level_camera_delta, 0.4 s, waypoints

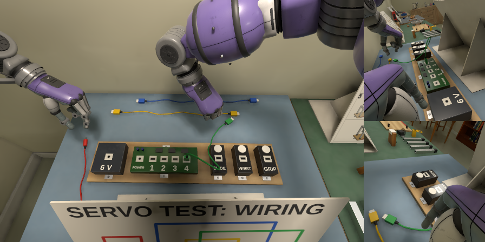R 85 421 296, 13 96 23, 60 11 -79, 17, tips 15 24 124, 15 69 126, 6 43 74, -10 40 66. L -285 392 224, 7 91 -40, -100 6 -4, 14, tips 15 -26 124, 15 -67 125, 6 -43 74, -10 -40 66. Base. Head 0 59. Camera 1340, 0 86 52, 100 0 0

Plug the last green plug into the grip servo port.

R554507510524504455499t500500500i500500500m500500499r500500500 L500500500500500500499t500500500i500500500m500501499r500500500 B500500500
